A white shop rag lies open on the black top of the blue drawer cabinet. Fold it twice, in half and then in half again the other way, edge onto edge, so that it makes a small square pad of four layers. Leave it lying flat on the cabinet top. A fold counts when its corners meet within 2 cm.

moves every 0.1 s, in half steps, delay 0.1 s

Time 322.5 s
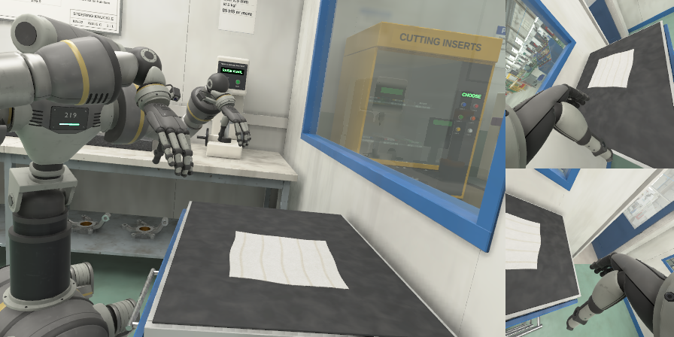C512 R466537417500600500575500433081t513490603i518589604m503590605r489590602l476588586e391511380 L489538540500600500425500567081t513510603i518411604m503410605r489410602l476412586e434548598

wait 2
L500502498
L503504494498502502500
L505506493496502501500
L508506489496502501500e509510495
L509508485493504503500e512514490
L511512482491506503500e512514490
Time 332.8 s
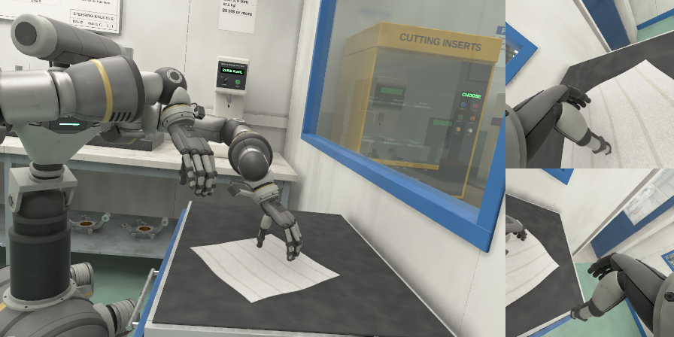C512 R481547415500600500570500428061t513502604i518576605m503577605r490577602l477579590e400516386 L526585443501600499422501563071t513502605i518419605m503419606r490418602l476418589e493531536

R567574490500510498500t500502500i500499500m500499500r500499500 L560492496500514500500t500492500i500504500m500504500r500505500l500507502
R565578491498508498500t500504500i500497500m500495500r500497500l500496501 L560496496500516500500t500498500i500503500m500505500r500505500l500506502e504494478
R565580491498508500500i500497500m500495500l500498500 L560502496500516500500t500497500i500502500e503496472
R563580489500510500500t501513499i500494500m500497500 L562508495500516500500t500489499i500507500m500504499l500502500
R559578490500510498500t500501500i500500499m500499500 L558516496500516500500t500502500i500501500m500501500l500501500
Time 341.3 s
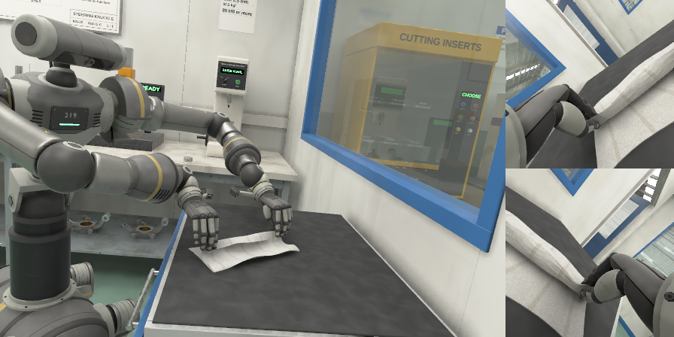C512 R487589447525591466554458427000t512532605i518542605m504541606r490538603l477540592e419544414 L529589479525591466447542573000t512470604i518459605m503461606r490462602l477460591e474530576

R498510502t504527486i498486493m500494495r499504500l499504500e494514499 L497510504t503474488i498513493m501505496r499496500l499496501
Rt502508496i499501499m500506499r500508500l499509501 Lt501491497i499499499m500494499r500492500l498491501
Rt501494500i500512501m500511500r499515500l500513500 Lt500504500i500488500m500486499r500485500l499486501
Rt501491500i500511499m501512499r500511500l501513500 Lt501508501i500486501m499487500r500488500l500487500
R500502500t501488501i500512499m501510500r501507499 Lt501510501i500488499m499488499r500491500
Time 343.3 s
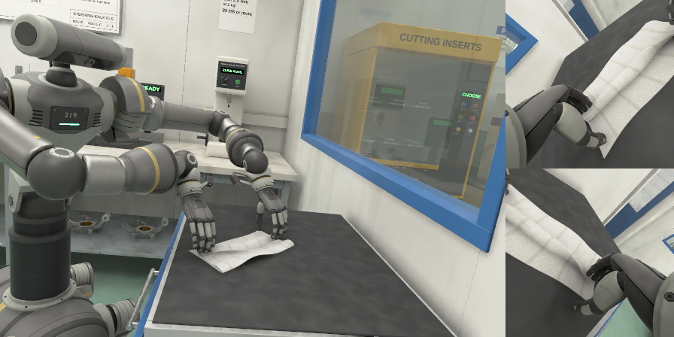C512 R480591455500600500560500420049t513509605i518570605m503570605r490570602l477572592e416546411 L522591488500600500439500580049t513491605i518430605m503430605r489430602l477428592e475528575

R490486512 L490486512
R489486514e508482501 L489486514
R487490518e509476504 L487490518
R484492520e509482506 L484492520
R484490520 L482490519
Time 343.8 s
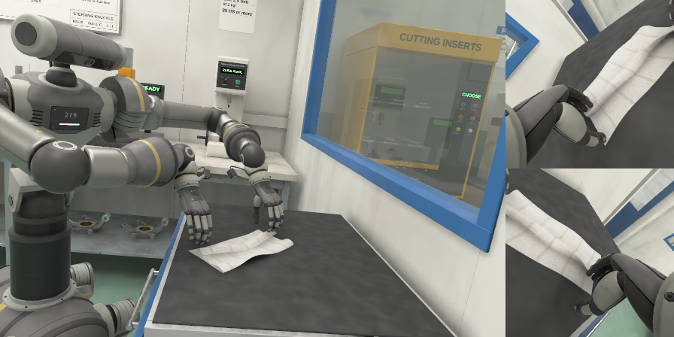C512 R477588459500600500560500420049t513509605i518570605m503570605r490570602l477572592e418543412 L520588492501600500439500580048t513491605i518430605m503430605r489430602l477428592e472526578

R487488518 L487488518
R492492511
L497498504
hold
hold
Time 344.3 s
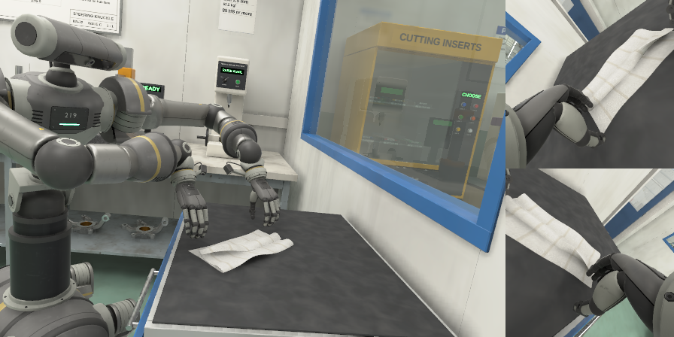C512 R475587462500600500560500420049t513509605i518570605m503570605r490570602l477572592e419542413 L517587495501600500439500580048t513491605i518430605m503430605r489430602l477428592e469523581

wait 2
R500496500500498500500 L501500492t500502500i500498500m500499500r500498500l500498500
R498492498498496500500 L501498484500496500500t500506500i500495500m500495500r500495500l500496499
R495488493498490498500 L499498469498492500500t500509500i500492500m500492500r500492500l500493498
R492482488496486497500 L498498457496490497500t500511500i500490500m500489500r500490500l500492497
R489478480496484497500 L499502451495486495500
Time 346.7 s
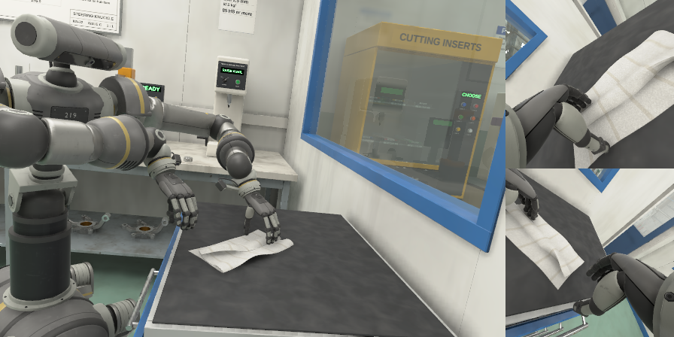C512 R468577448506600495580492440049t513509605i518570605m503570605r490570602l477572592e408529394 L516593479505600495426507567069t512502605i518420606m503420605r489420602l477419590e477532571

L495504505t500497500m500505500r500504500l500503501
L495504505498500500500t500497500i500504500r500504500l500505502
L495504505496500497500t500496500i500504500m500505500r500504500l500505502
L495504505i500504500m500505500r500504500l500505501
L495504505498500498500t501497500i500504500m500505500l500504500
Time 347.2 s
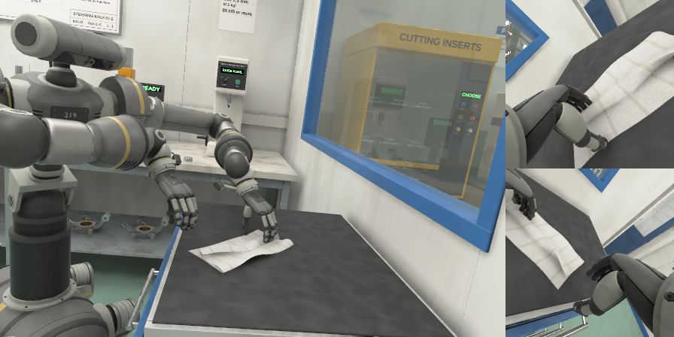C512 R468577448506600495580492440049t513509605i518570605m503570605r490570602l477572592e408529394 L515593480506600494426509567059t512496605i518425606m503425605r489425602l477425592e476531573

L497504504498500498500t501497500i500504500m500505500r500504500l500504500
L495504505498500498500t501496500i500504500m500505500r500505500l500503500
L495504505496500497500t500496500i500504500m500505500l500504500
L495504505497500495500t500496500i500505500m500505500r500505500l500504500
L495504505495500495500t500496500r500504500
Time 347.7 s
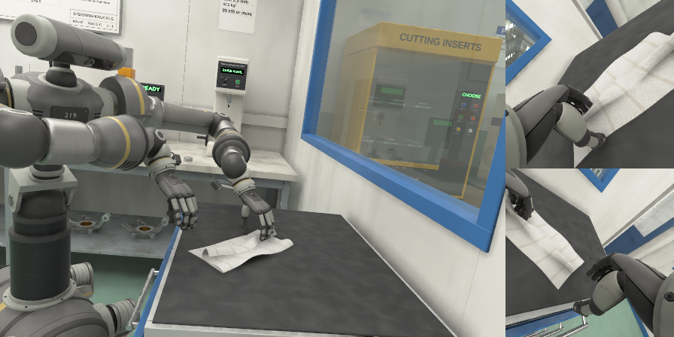C512 R468577448506600495580492440049t513509605i518570605m503570605r490570602l477572592e408529394 L514593481508599492426511566047t512491605i518431606m503433605r489431602l477431592e475530575

Lt500496500i500504500
L498504500498500498500t501491499i500505499m500503499r500504500l500503500
Lt502478496i500512498m500507499r500506500l500506500
Lt503470492i500516497m500509498r500506500
L502502500t502481495i500511498r500507500l500506500
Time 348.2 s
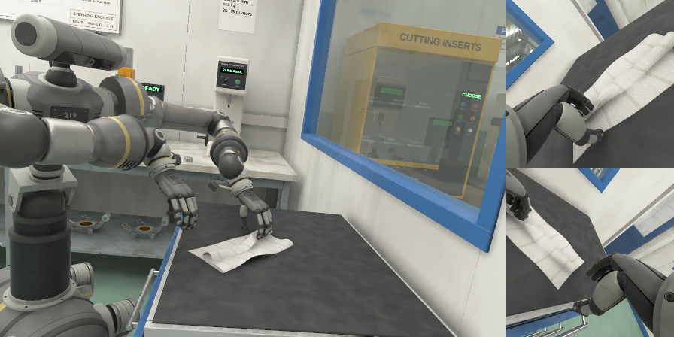C512 R468577448506600495580492440049t513509605i518570605m503570605r490570602l477572592e408529394 L513593482511599490426514566030t513481604i518439605m503438605r489437603l477436592e474529576

Lt500495499m500506500r500508500l500507500
Lt499504502i500501500r500508500l500508500
Lt499507503i500499501
Lt499507503r500504500l500505500
Lt499512504i500494502m500496501r500496500l500496500
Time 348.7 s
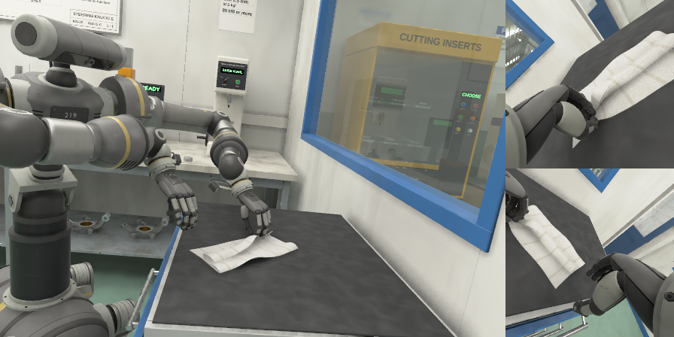C512 R468577448506600495580492440049t513509605i518570605m503570605r490570602l477572592e408529394 L513593482511599490427515566005t514466601i518450603m503447604r489448603l477446592e474529576

Lt499514503i500491502m500492501r500492499l500492500
Lt499514502i500488501m500489501r500487500l500491500
Lt500511500r500491500l500491500
Lt500510500r500494500l500493500
Lt500509500
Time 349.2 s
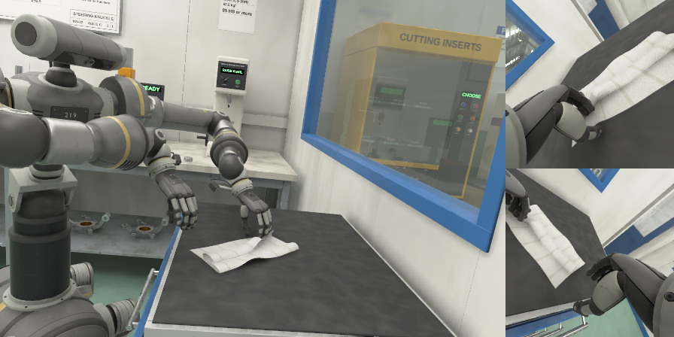C512 R468577448506600495580492440049t513509605i518570605m503570605r490570602l477572592e408529394 L513593482511599490427515566030t513480604i518438605m503437605r489438602l477439592e474529576

Lt500508500
hold
L500500500t500506501
L500492500
L500492500t500503501
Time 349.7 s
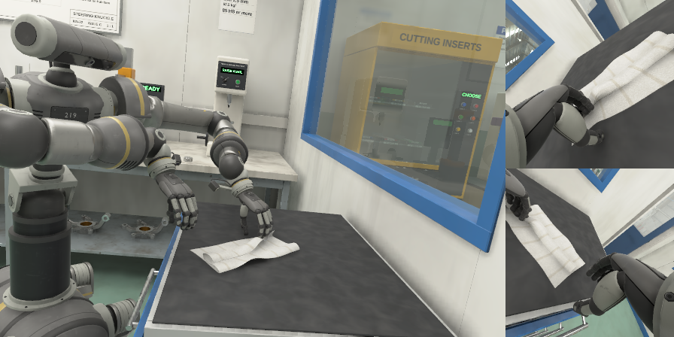C512 R468577448506600495580492440049t513509605i518570605m503570605r490570602l477572592e408529394 L513593482511599490426515566039t513487604i518436605m503436605r489436602l477434592e474529576

Lt500498500
Lt500495500
hold
L500494500502500502500t500501500i500495500m500496500r500495500l500495500
L500480502507504507500t500504500i500494500m500494500r500494500
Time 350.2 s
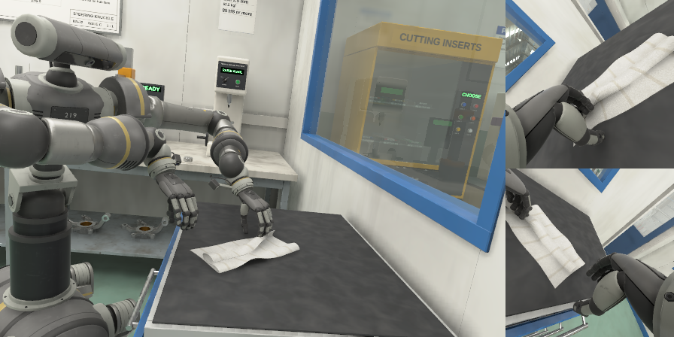C512 R468577448506600495580492440049t513509605i518570605m503570605r490570602l477572592e408529394 L513592482511599490426515566038t513487605i518436605m503436605r489436602l477434592e474529576

L497468504512506512500l500495500
L495462503514506515500
L496466501512506512500
L498482500
L500496500502502502500
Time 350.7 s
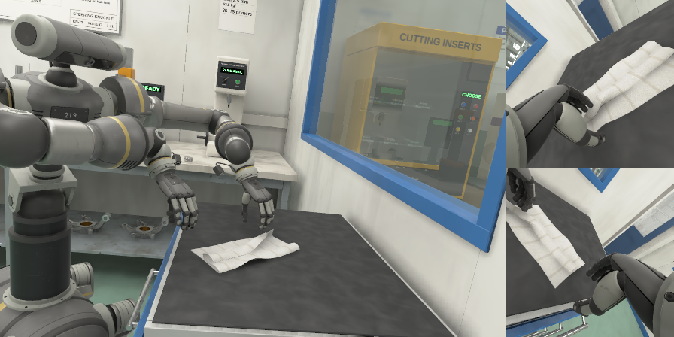C512 R468577448506600495580492440049t513509605i518570605m503570605r490570602l477572592e408529394 L512584483501600499429501570048t512491605i518430605m503430605r489430602l477428592e475528575

hold
hold
L528498470509506508500
L549498440518514515500
L540508436521516518500
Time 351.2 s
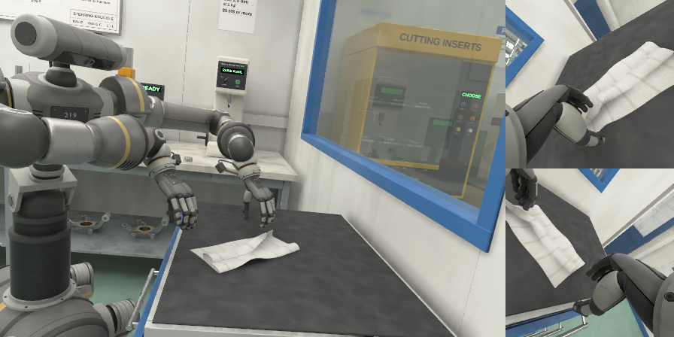C512 R468576448507600495580492440049t513509605i518570605m503570605r490570602l477572592e408529394 L514583481498600502431497572048t512491605i518430605m503430605r489430602l477428592e477529572

L518518454521514518500
L505522474522514516500
L500526486520514514500
L497522495513512508500
L491516506504508503500
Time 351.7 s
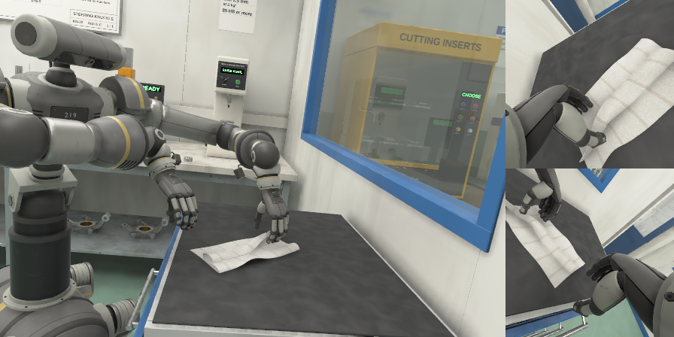C512 R468577448506600495580492440049t513509605i518570605m503570605r490570602l477572592e408529394 L519587470483596523444471578048t512491605i518430605m503430605r489430602l477428592e487537552

L485508514500504500500
L483502515
L479496513
L477490514
L476486518
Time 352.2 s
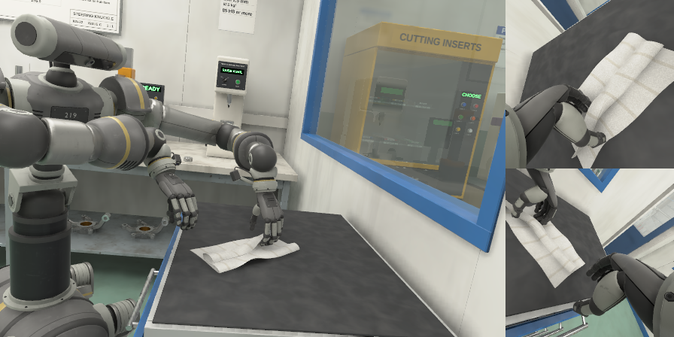C512 R468577448506600495580492440049t513509605i518570605m503570605r490570602l477572592e408529394 L515589473483595526448469579048t512491605i518430605m503430605r489430602l477428592e486537555

L478486520
L479492525496502497500
L485498528492504497500
L492506531489506494500
L499512530487508492500
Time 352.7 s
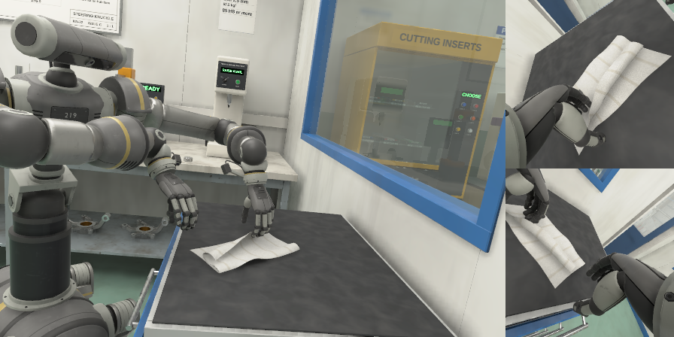C512 R468577448506600495580492440049t513509605i518570605m503570605r490570602l477572592e408529394 L510587479485596524448472581048t512491605i518430605m503430605r489430602l477428592e482534563

L500510520
hold
hold
L500500498500500500500
hold
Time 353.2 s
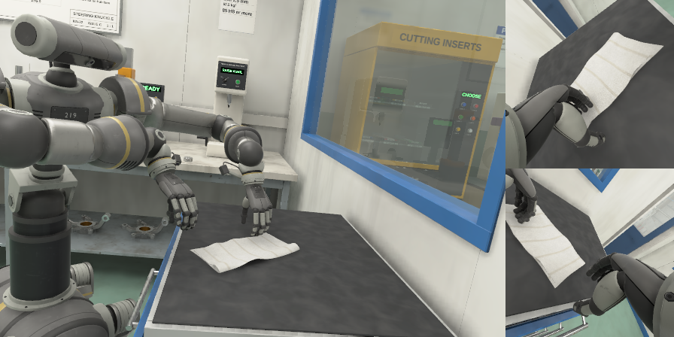C512 R468577448506600495580492440049t513509605i518570605m503570605r490570602l477572592e408529394 L510588483490598518450479584048t512491605i518430605m503430605r489430602l477428592e479532569

L500500500
R494498497 L500498500
R483492491500496500500 L500492498500502500500
R475488483498494498500 L497484493498510500500
R467486478498492498500 L492480486496522501500
R463486477498492498500 L491480480494532501500
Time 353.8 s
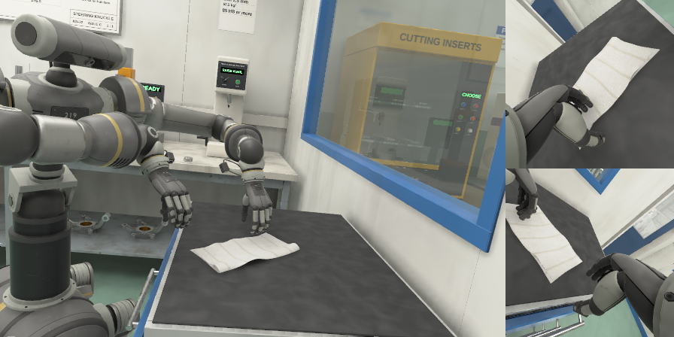C512 R464575445508600494581491443049t513509605i518570605m503570605r490570602l477572592e405528391 L509586482491598518455480587048t512491605i518430605m503430605r489430602l477428592e479531569

R463486477500492498500 L488482474494536501500
R465486480500492498500 L483482469494536501500e511500482
R467488480498490498500 L482484464494534501500
R469490480498490498500 L481486460494534501500
R469492480498492498500 L477490455494534501500
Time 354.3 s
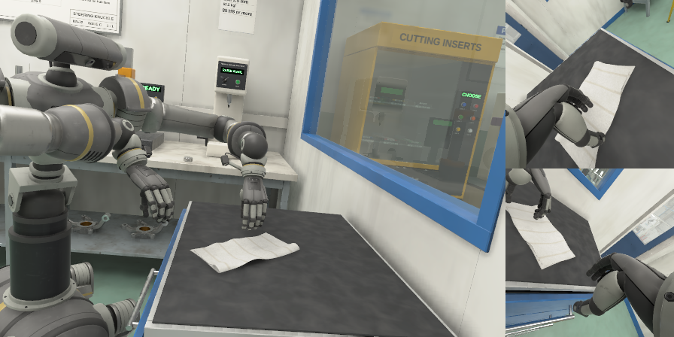C512 R455571439510599494586488450049t513509605i518570605m503570605r490570602l477572592e396525382 L505581474495599515486485598048t512491605i518430605m503430605r489430602l477428592e482532565

R473490481498492498500 L478490451494534501500
R475492483498492498500 L478492451494536501500
R474494485498492498500 L476496451494536501500
R476494486500492498500 L476498451494534501500
R480494486500490498500 L478500451494534501500
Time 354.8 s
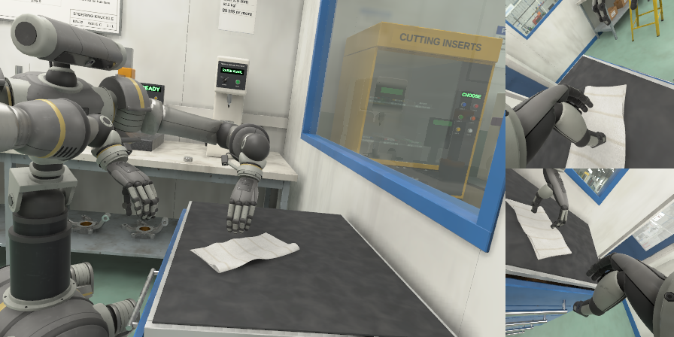C512 R447569434513599494589485457049t513509605i518570605m503570605r490570602l477572592e386523376 L499579460498600510520491598048t512491605i518430605m503430605r489430602l477428592e486536554

R480496488498490498500 L478502453494534501500
R481498491498492498500 L479506456496534501500e513510451
R485496491498492498500 L481508458494534501500
R487496492498492498500 L482510462494534501500
R489498492 L483514469494534501500
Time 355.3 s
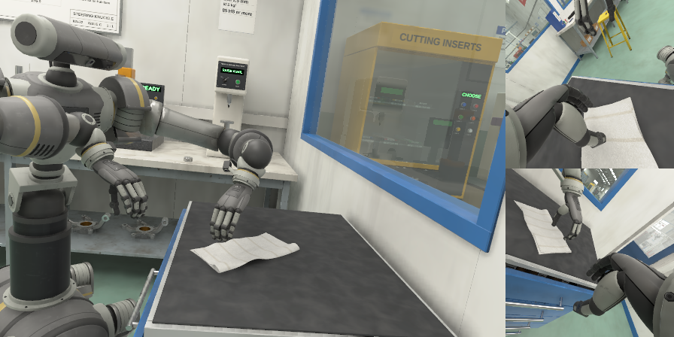C512 R442568432516599494592483465049t513509605i518570605m503570605r490570602l477572592e377522372 L493581448500600504551496586048t512491605i518430605m503430605r489430602l477428592e490540541

R491500494500498500500 L486518473494534501500
R492500497 L490522478494536501500
R496500497 L493522484496530501500
R498500498 L497520493498518500500
L498514498498508500500
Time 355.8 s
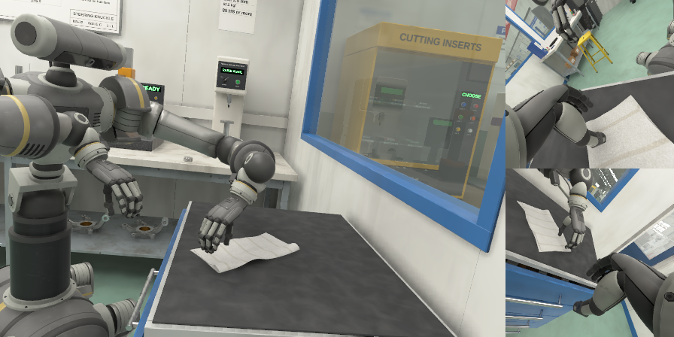C512 R440568430517598494593482467049t513509605i518570605m503570605r490570602l477572592e373522371 L490586441499600499574501567048t512491605i518430605m503430605r489430602l477428592e491545530

hold
hold
hold
L504510503502500500500
L506520503
L504524503
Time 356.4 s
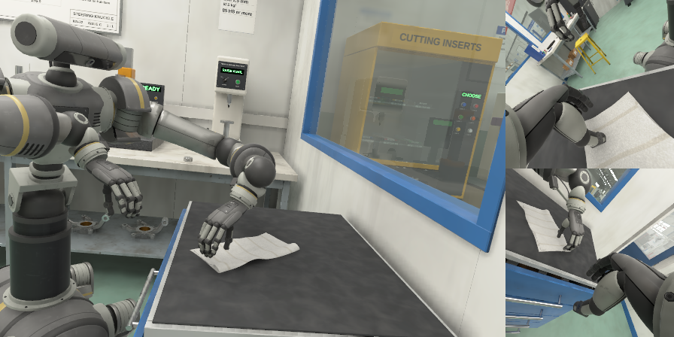C512 R440568430517598494593482467049t513509605i518570605m503570605r490570602l477572592e373522370 L491588442499600499576501565048t512491605i518430605m503430605r489430602l477428592e490546530

L502522502
L500518500
L500514498
L500508500
hold
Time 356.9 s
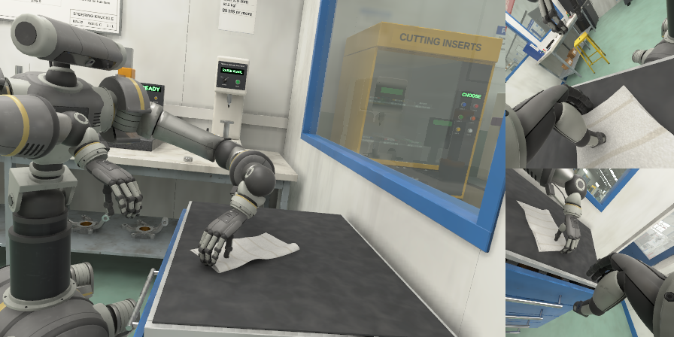C512 R440568430516598494593483467049t513509605i518570605m503570605r490570602l477572592e373522370 L491593442499600500576501565048t513491605i518430605m503430605r489430602l477428592e490549529

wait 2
L500502500t500501500
L500504500
L500506500
hold
L500508500t501501500
hold
Lt500499500i500502500m500502500r500502500
L504508503t500495500i500505500m500505500r500505500l500504500
L505508505m500505500
L505506505t500495500i500505500m500505500r500505500
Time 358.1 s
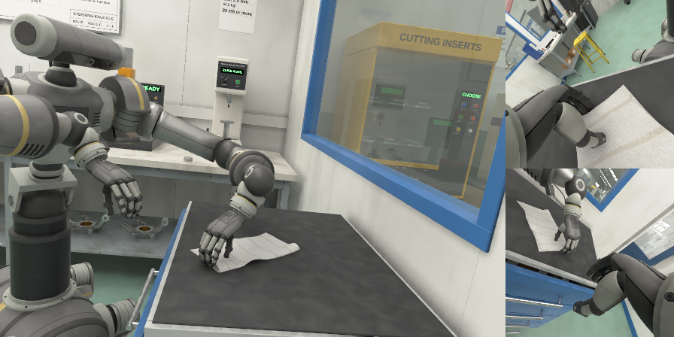C512 R440568430516598494593483467049t513509605i518570605m503570605r490570602l477572592e373522370 L491593442500600500576500565044t513490604i518433605m503433605r489433602l478430592e490549529

L504506503t500495500i500505500m500505500r500505500l499503500
L504508503m500505500r500505500l499503500
L503508505t500496500i500504500m500505500r500505500
L505508505t500496500i500504500m500506500r500505500l500503500
Lt500496500i500504500r500505500l500504500
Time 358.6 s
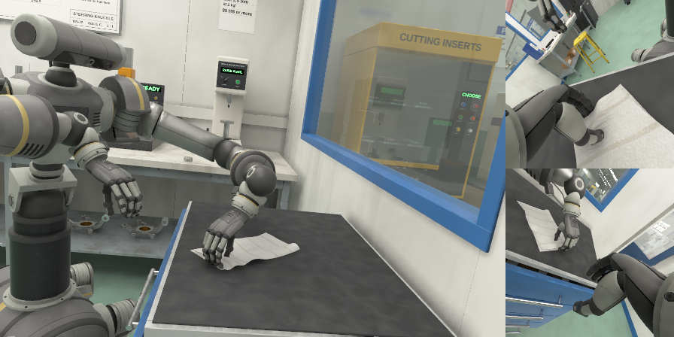C512 R440568430517598494593482467049t513509605i518570605m503570605r490570602l477572592e373522370 L492593443500600500576500565033t512485604i518439605m503439606r489440602l477435592e490549530

L505506505t500496500i500504500m500506499r500505500
Li500504500m500506499r500505500l500504500
L505508505t500496500i500504500m500506499r500505500l500504500
L505508505i500504500m500506499r500505500l500504500
L505506505t500497501i500504500m500505500r500505500l500505500
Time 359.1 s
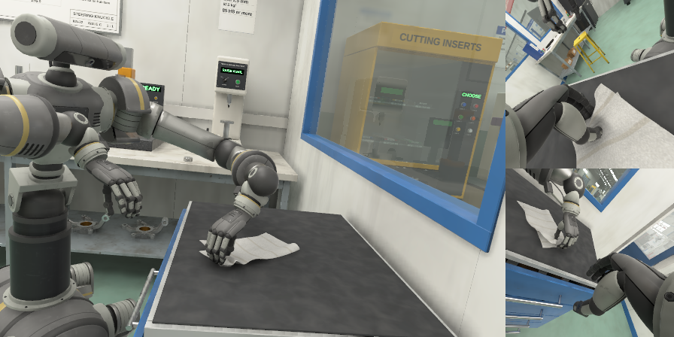C512 R440568430517598494593482467049t513509605i518570605m503570605r490570602l477572592e373522370 L493593444500600500576500565022t512480604i518445605m503446605r489448602l477440592e490548530

L505506505t500497501i500504500m500505500r500505500l500505500
L505508505t500497501i500504500m500505500r500505500l500506500
L505508505t500496500i500505500m500506499r500505500l500506500
L505508505t500495500i500505500m500506499r500506500l500506500
L505508505t500495500i500505500m500507499r500506500l500506500
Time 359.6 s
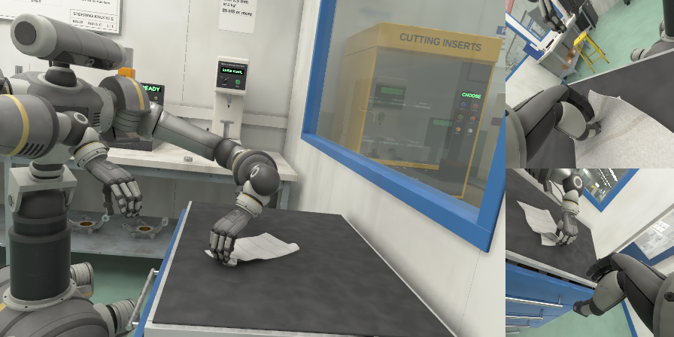C512 R440568430517598494593482467049t513509605i518570605m503570605r490570602l477572592e373522370 L494593445500600500576500565012t512475605i518451605m503451606r489454603l477448592e490548531

Lt500495500i500506500r500506500l500506500
L502510502t500494500i500506500m501506500l500506499
Lt500493500i500507499m501506500l500507499
Lt500498500i500508498m500506500
L502510502502500500500t502482494i499511496m500505497
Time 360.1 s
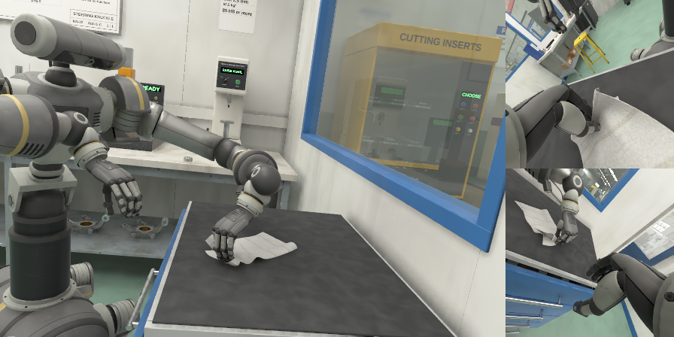C512 R440568430517598494593482467049t513509605i518570605m503570605r490570602l477572592e373522370 L495593445500600499576501565003t512473606i518456606m503458606r489461603l477458592e490548531

Lt504468486i497518492m501509495
Lt506458477i496522488m502511493
hold
L500510500
hold
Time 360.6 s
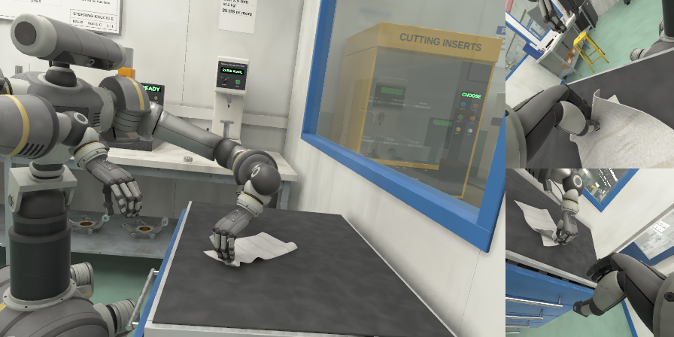C512 R440568430517598494593482467049t513509605i518570605m503570605r490570602l477572592e373522370 L495593445500600500576500565000t512471605i518459605m503459606r489460603l477460591e490548531

hold
Lm502512493
L502500500
L502498500499500504500
L502490502495500507500
L507468507490500512500
L514448513485500518500
R500500500 L526446523482500521500
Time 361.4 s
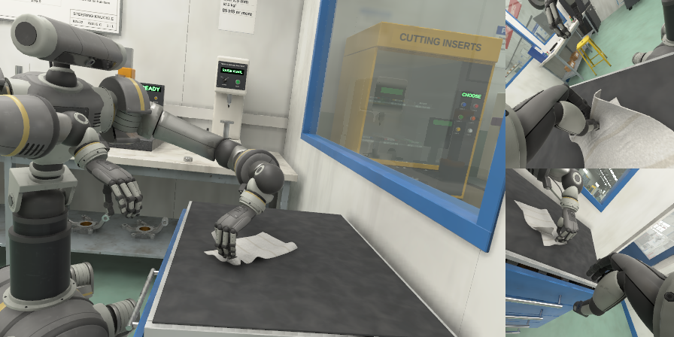C512 R440568430517598494593482467049t513509605i518570605m503570605r490570602l477572592e373522370 L496590446495600496575507565000t512471605i518459605m504459606r489460603l477460591e490548533

L535456533482500521500
L542468538482500519500
L544480538487500516500
L528492525492500511500
L509498508497500504500
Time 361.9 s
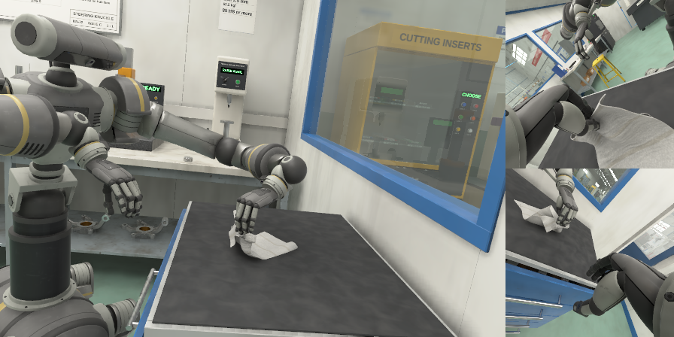C512 R440567430517598494593482467049t513509605i518570605m503570605r490570602l477572592e373522370 L505579454477595480572530563000t512471605i518459605m504459606r489460603l477460591e489547538

hold
hold
hold
L500502500
hold
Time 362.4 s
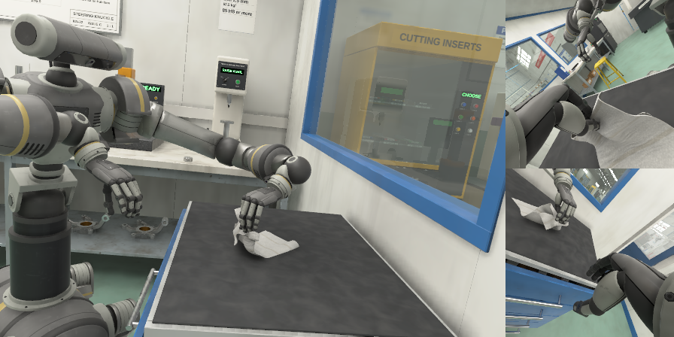C512 R440568430517598494593482467049t513509605i518570605m503570605r490570602l477572592e373522370 L506578455475595479571532562000t512471605i518459605m504459606r489460603l477460591e489547538

L500504500
hold
hold
hold
L503496505500500502500
L510492512498500502500
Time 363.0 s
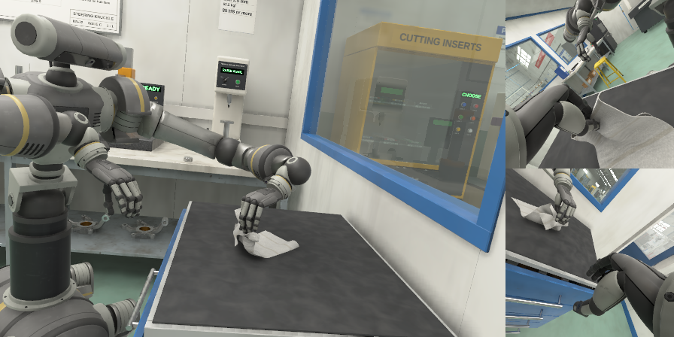C512 R440568430517598494593482467049t513509605i518570605m503570605r490570602l477572592e373522370 L506579455476595479571532562000t512471605i518459605m504459606r489460603l477460591e489547538

L524488525495500503500e503488509
L533488534495500507500
L538496539495500507500
L538508539495500507500
L536518537495500507500
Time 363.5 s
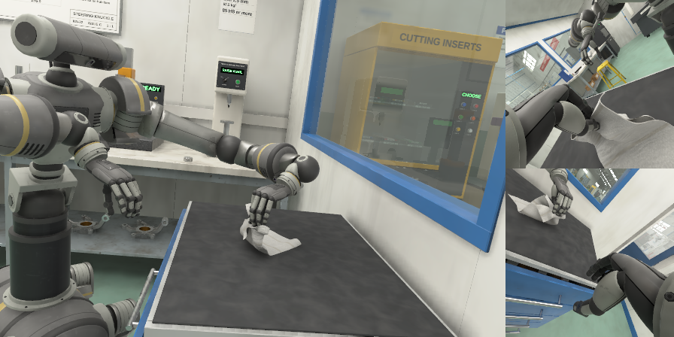C512 R440568430517598494593482466049t513509605i518570605m503570605r490570602l477572592e373522370 L512576462471593476570538561000t512471605i518459605m504459606r489460603l477460591e489546539

L534526535495500505500
L527530529
L520528522
L514522515
L509514508
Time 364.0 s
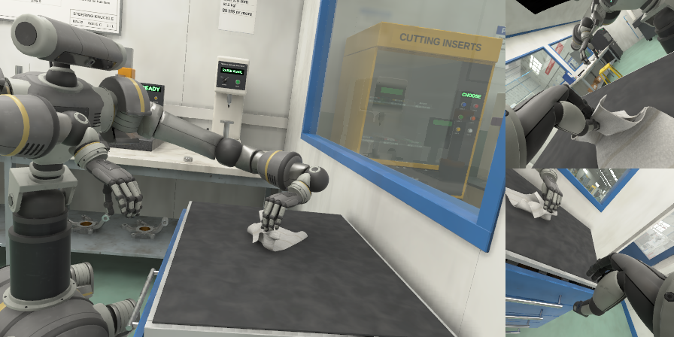C512 R440568430516598494593482467049t513509605i518570605m503570605r490570602l477572592e373522370 L520583470468590472568543559000t512471605i518459605m504459606r489460603l477460591e489548537

L504508503
hold
hold
L500500500
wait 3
L500498500
hold
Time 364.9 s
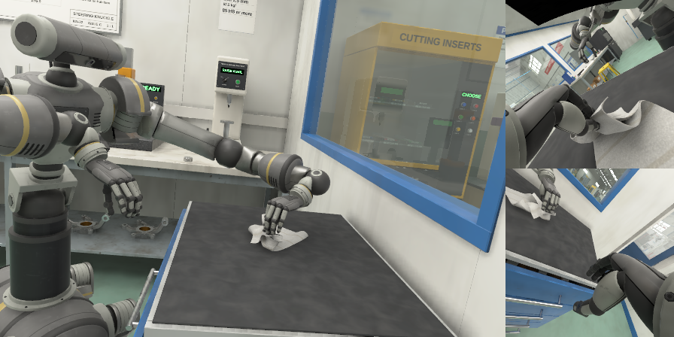C512 R440568430516598494593483467049t513509605i518570605m503570605r490570602l477572592e373522370 L522585471468591473568542559000t512471605i518459605m504458606r489460603l477460591e489548536

hold
hold
L505490507495498505500
L508478514488496512500
L511472520485496514500
L512472524485494516500
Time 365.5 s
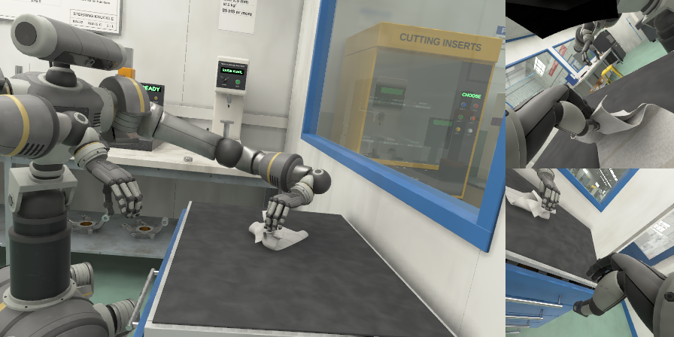C512 R440568430516598494593483467049t513509605i518570605m503570605r490570602l477572592e373522370 L522582473465588468566548558000t512471605i518460605m504458606r489460603l477460591e489548536

L515476529485494518500
L517486531485494516500
L517494527487494514500
L516500525490496510500
L509502516495498505500
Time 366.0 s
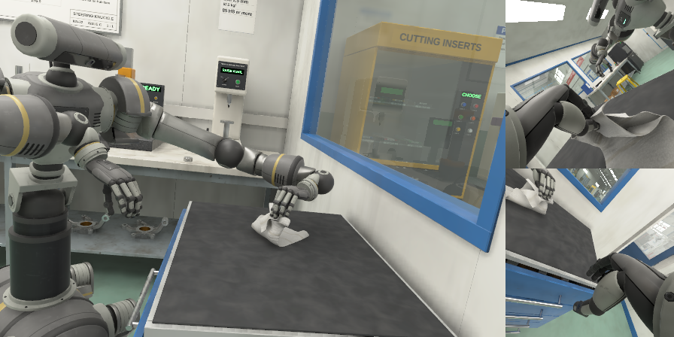C512 R440568430516598494593482467049t513509605i518570605m503570605r490570602l477572592e373522370 L526576480455577454554564554000t512471605i518460605m504458606r489460603l477460591e489549536

hold
L500500500
hold
hold
R508504510m500499500r500499500l500499500 L497500493502500498500
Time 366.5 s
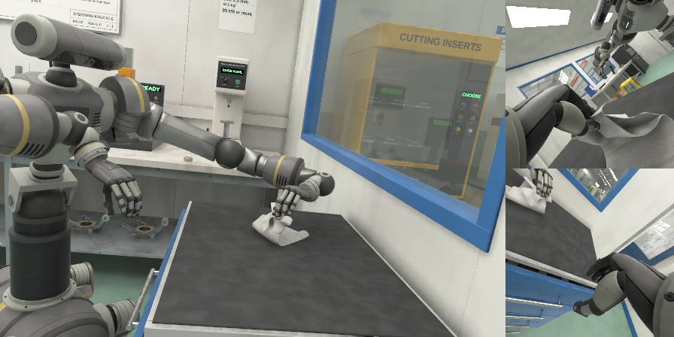C512 R440568430517598494593482467049t513509605i518570605m503570605r490570602l477572592e373522370 L527576482453574452552567553000t512471605i518460605m504458606r489460603l477460591e489549534

R520510522498498498500t500504500i500496500m500496500r500496500l500495500 L491500484505500497500
R541520542497498493500t500505500i500495500m500495500r500495500l500495500 L483502471507498493500e495498526
R556526561497498491500i500495500m500495500r500495500l500495500 L475502457510498490500e495496530
R563528568497498491500t500504500i500495500m500495500r500495500l500495500 L470502452510498490500e496498524
R565528568497498491500t500504500i500495500m500495500r500495500l500495500 L469504448512498490500
